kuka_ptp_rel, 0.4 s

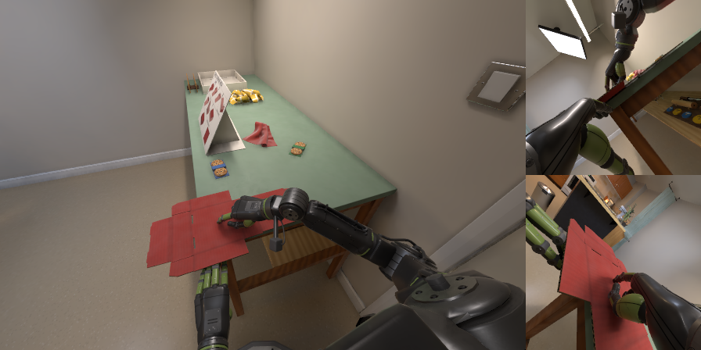R joints 20 40 -31 121 48 -55 -13, 450 -109 856, 31 14 -94, 53 79 29, 0, tips 33 78 95, 29 111 121, 5 41 64, -10 37 59, -22 37 54. L joints 13 27 -88 124 -63 -77 81, 311 -14 808, 65 -17 -74, -72 18 -67, 96, tips 15 12 123, 21 -106 124, 4 -104 126, -13 -107 122, -28 -104 102. Torso joints 394. Base. Camera 97 -35 1371, 69 -30 -66, -40 -92 0

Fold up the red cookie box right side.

L: PTP_REL {A1 1.81, A2 -0.45, A3 0.63, A4 4.00, A5 2.98, A6 -2.01, A7 -4.14}
L: SET_middle({middle_x 0.5, middle_y -2.4, middle_z -0.5})
